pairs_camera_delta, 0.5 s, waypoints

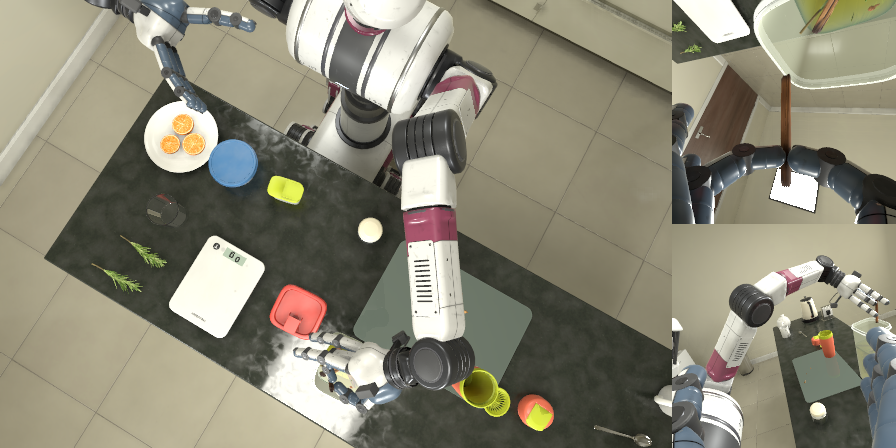R -185 -253 716, 80 60 -2, -59 80 11, 126, tips 0 -75 145, 23 74 147, 0 74 147, -23 74 147. L -7 276 792, -67 36 65, 52 85 7, 1, tips 0 12 130, 23 -79 145, 0 -7 131, -23 -79 145. Camera 1192, 0 -15 -99

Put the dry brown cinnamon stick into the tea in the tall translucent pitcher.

R: position x=+0 y=+0 z=+0 | L: position x=+0 y=+10 z=+66 grip=-1 thumb thumb_x=+0 thumb_y=-5 thumb_z=-4 index index_x=+0 index_y=+0 index_z=+0 middle middle_x=+0 middle_y=+8 middle_z=-5 ring ring_x=+0 ring_y=+0 ring_z=+0
